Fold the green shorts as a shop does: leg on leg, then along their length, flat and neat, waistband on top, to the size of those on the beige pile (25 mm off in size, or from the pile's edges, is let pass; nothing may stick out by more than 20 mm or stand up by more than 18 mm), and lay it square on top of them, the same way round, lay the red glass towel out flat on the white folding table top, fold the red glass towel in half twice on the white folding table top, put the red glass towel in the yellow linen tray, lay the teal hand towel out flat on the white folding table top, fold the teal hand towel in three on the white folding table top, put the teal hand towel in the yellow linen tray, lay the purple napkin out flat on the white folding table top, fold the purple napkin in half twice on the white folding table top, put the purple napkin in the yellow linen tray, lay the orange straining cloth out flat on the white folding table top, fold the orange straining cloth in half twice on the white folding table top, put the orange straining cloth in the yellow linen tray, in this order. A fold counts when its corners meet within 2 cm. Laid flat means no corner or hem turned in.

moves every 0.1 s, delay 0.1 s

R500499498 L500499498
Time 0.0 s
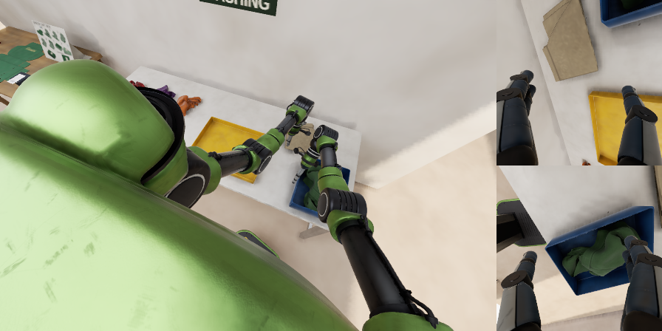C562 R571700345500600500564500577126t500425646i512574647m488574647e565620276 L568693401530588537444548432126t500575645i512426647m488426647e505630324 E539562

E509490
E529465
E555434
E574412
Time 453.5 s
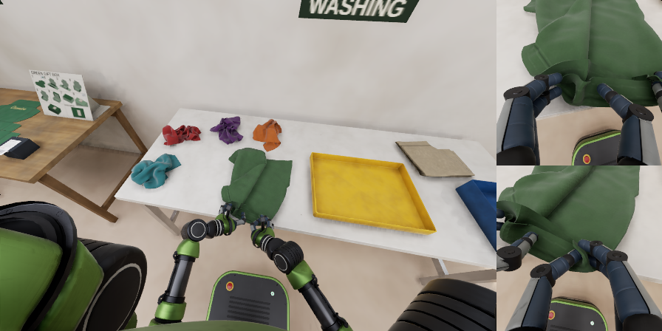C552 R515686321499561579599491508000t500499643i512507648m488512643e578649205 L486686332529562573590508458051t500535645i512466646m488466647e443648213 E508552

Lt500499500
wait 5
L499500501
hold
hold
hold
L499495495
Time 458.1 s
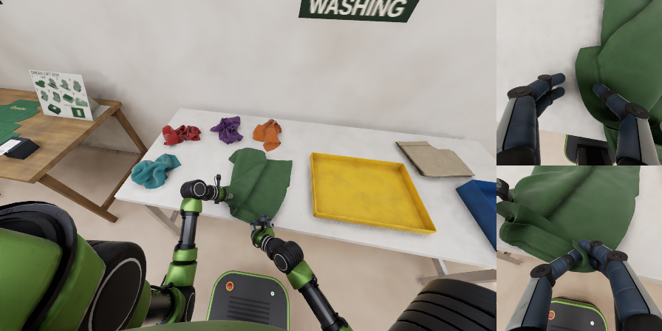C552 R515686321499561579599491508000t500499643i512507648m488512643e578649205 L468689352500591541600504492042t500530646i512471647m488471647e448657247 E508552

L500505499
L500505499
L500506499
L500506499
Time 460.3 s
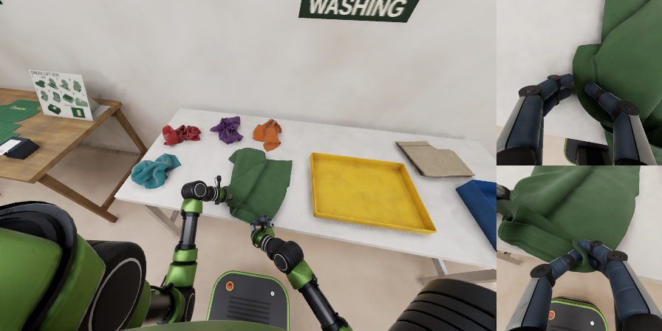C552 R515686321499561579599491508000t500499643i512507648m488512643e578649205 L468691352500591541600503492017t500517646i512484647m488482646e448657246 E508552

Lt500495500i500505500m500504500
Lt500495500i500505500m500504500
Lt500494500i500505500m500504500
L500501500t500494500i500506500m500505500
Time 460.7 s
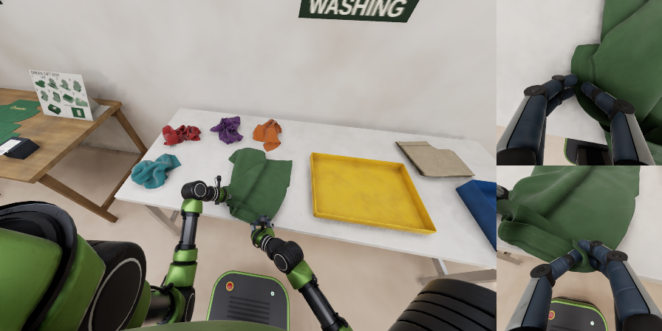C552 R515686321499561579599491508000t500499643i512507648m488512643e578649205 L468691352500591541600503492007t500512646i512489647m488486646e448657246 E508552

Lt500494500i500506500m500505500
L500502500t500494500i500506500
Lt500495499i500506499m500505500
L500501499t500496499i500505499m500505500
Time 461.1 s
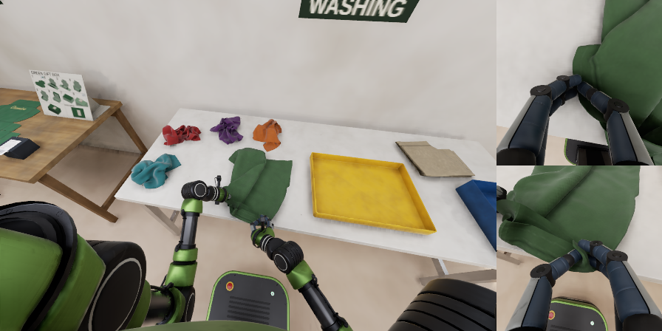C552 R515686321499561579599491508000t500499643i512507648m488512643e578649205 L468691352500591541600504492000t500505646i512495647m488490646e448657247 E508552

hold
L500502499m500505500
Lm500506500
hold
L500502499m500507499
L501502499t500490495i500509496m500508496
L501502499t500478487i500518490m500517491
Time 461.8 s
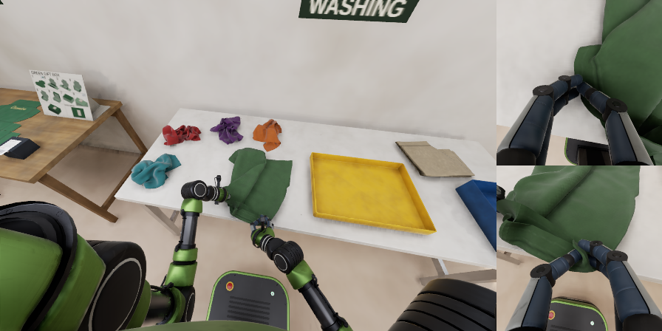C552 R515686321499561579599491508000t500499643i512507648m488512643e578649205 L468691353500591541600504492000t500505646i512496648m488494648e448657247 E508552

Lt500469478i500526484m500525485
Lt500470478i500526484
Lt500473480
Lt500477484i500520488
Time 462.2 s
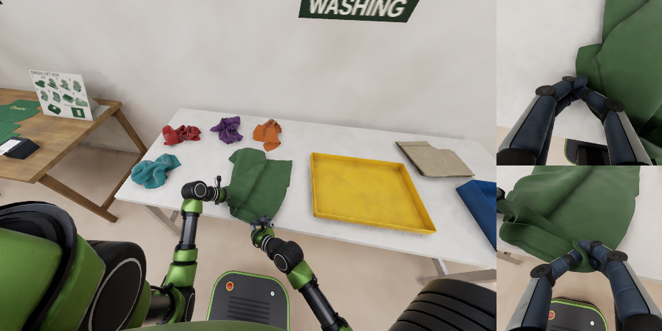C552 R515686321499561579599491508000t500499643i512507648m488512643e578649205 L468691352500591541600504492000t500494641i512505643m488502644e448657246 E508552

Lt500482487m500516491
Li500514491m500515491
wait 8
Li500514491m500514491
L500498499t500496496i500502498m500503497
L500497499t500521504i500479504m500482503
L500496500t500534506i500465505m500466504
L500496500t500539507
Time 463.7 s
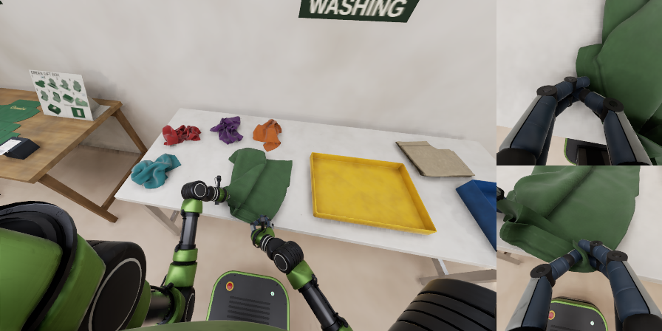C552 R515686321499561579599491508000t500499643i512507648m488512643e578649205 L468691352500591541600503492000t500494639i512505642m488502642e448657246 E508552

Lt500536508
L500497499t500523503i500476503m500482502
L500497499
L500496499
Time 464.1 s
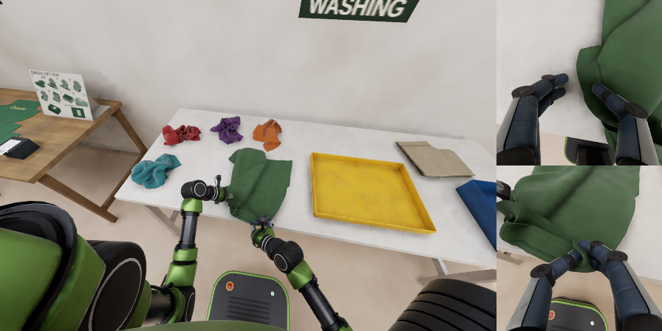C552 R515686321499561579599491508000t500499643i512507648m488512643e578649205 L468690352500591541600504492041t500530646i512474647m488471647e448657247 E508552

L500495499
L500490499
L500485500
L500480504
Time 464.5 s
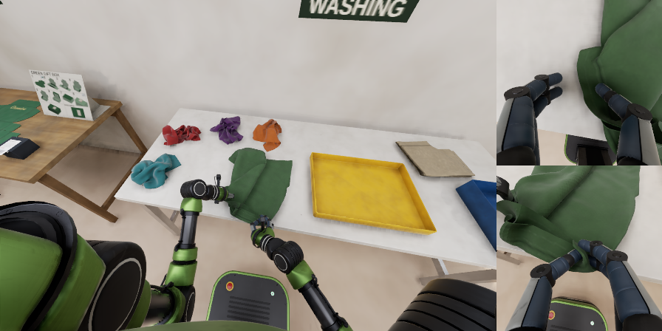C552 R515686321499561579599491508000t500499643i512507648m488512643e578649205 L468688352500591541600503492049t500534646i512467647m488467647e448657247 E508552

L501480508
L501485508
hold
hold
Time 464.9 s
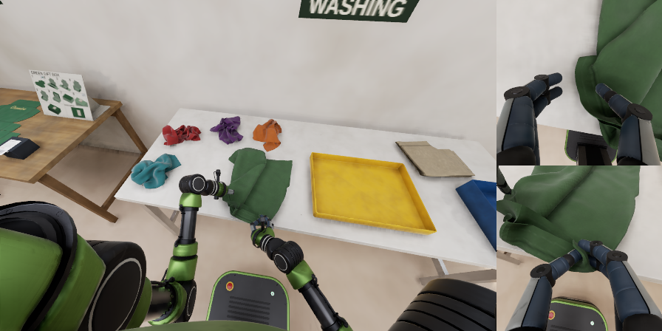C552 R515686321499561579599491508000t500499643i512507648m488512643e578649205 L468682354500591541600504492050t500534646i512467647m488467647e448657251 E508552

hold
hold
hold
L500499503500503500500i500501500
L500500508499507501500t500499500m500501500
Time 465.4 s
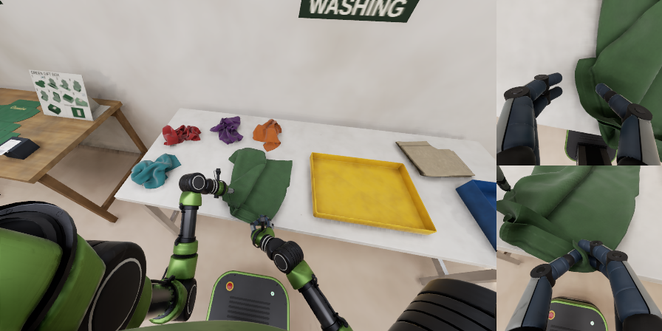C552 R515686321499561579599491508000t500499643i512507648m488512643e578649205 L468681355500591541600504492050t500534646i512467647m488467647e448657252 E508552

L501501513499512502500t500495499i500504499m500504499
L501503516498516502500t500497500i500503500m500503500
L501504516499518502500t500492499i500507499m500506499
L500506513499518503500t500499500i500502500m500502500
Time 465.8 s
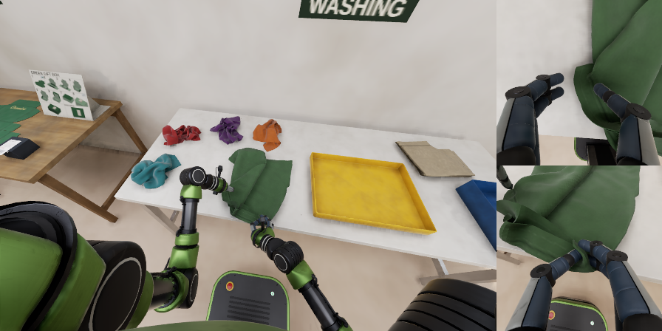C552 R515686321499561579599491508000t500499643i512507648m488512643e578649205 L468682360504592539597505477044t500530645i512470647m488470646e448657258 E508552

L500510508499517503500t500495499i500504499m500504499
L500514504499515502500t500502500i500499500m500499500
L500516501499510501500t500502501
L500515500t500503501m500498501
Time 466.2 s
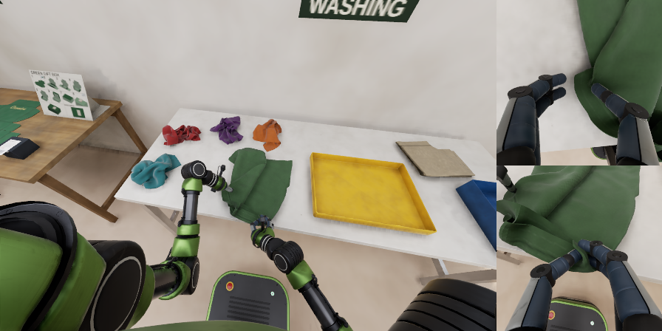C552 R515686321499561579599491508000t500499643i512507648m488512643e578649205 L469686362509593537591508458038t500528645i512473646m488472646e448656266 E508552

L500510500
hold
L500501499
hold
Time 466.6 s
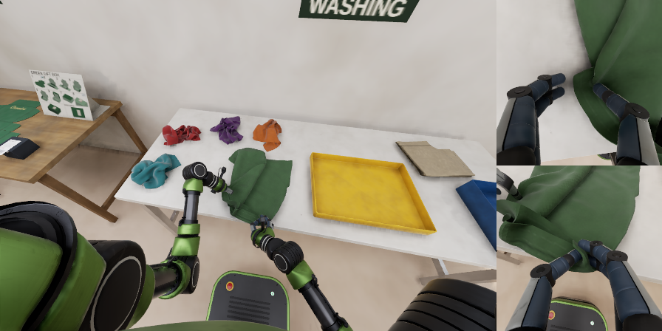C552 R515686321499561579599491508000t500499643i512507648m488512643e578649205 L469690363510593536590508456041t500530646i512472646m488471647e448656266 E508552

hold
Lt500501500
hold
hold
L501499499
hold
hold
L500499499
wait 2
L500500499
L500502499
L500503499
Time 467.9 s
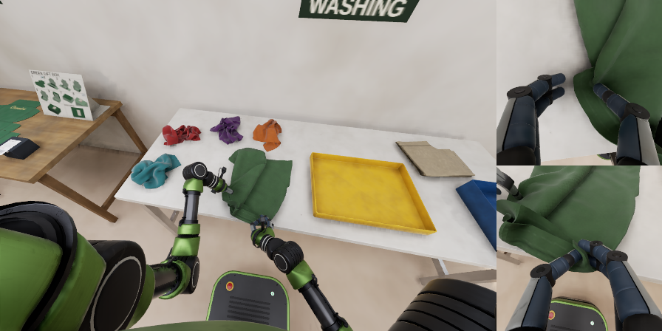C552 R515686321499561579599491508000t500499643i512507648m488512643e578649205 L469690363510593536590508456042t500530646i512472646m488471647e448656266 E508552

L500504499
L500505499
L500505499
L500506499
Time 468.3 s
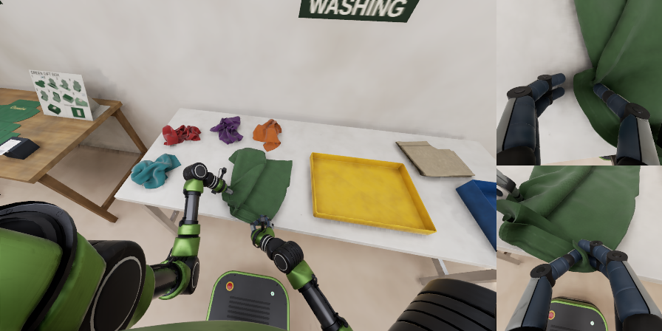C552 R515686321499561579599491508000t500499643i512507648m488512643e578649205 L469691363510593536590508456042t500530645i512472646m488471647e448656266 E508552

L500499499
hold
hold
hold
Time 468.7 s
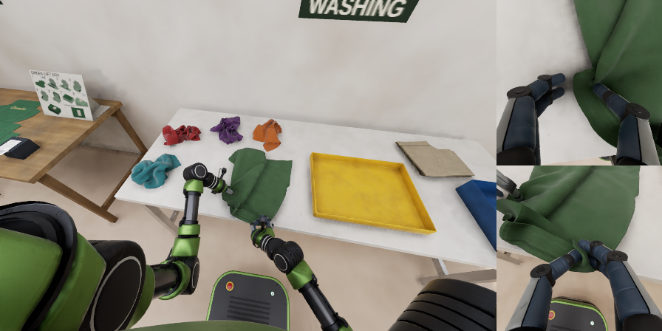C552 R515686321499561579599491508000t500499643i512507648m488512643e578649205 L469691363510593536590507456042t500530645i512472646m488471647e448656266 E508552

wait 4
L500501499
hold
hold
L500501500
hold
Lt500501501
hold
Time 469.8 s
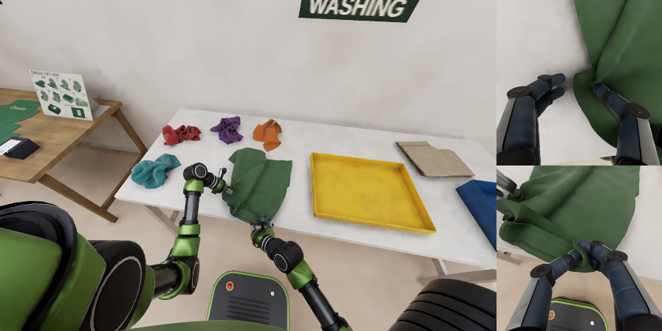C552 R515686321499561579599491508000t500499643i512507648m488512643e578649205 L469691363510593536590507456042t500530646i512472646m488471647e448656266 E508552

hold
Lt500495500i500504500m500505500
hold
Lt500494500m500505500
Lt500495500i500504501m500505500
Lt500495500i500504501m500505500
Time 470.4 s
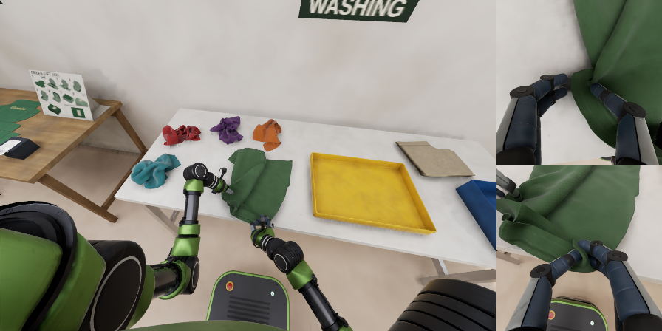C552 R515686321499561579599491508000t500499643i512507648m488512643e578649205 L469691363510593536590507456033t500525646i512475646m488475647e448656266 E508552

Lt500495500i500504500m500505500
Lt500495500i500506500m500505500
Lt500495500i500506500m500505500
Lt500494500m500505500
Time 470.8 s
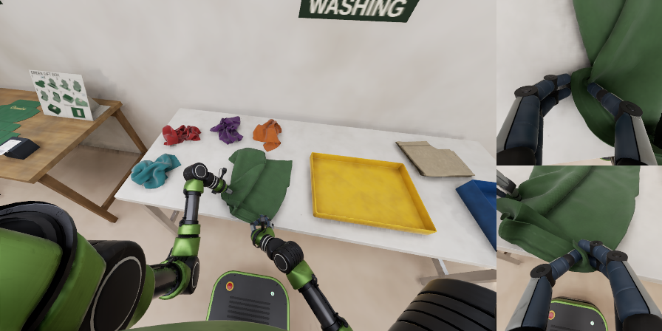C552 R515686321499561579599491508000t500499643i512507648m488512643e578649205 L469691363510593536590507456023t500520646i512480647m488481647e448656266 E508552

L500501499t500494500i500506500m500505500
Lt500494500i500506500m500506500
L500502499t500494500i500506500m500506500
Lt500494500i500506500m500506500
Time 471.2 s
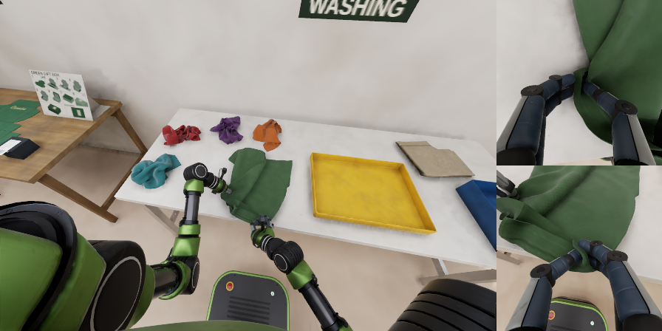C552 R515686321499561579599491508000t500499643i512507648m488512643e578649205 L469691363510593536590508456012t500514646i512486647m488485647e448656266 E508552

L500501499t500494499i500507499m500506499
Lt500493499i500507499m500507499
Lt500494499i500507499m500507499
Lt500494500i500506500
